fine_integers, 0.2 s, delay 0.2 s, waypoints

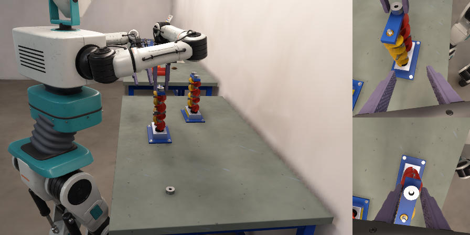R 448 -129 255, 0 0 -100, -79 62 0, 40. L 509 40 234, -25 -53 -81, -91 42 0, 67. Base. Camera -541 -990 629, 74 57 -37, 62 -78 5
44832,-12908,25538,13728,-28252,-62,4019,50879,4027,23415,13881,-21675,4503,6656,0,0,0

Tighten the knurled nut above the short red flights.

44865,-12926,25491,13902,-28174,-41,4019,50884,3995,23412,13879,-21674,4505,6656,-12,-6,1
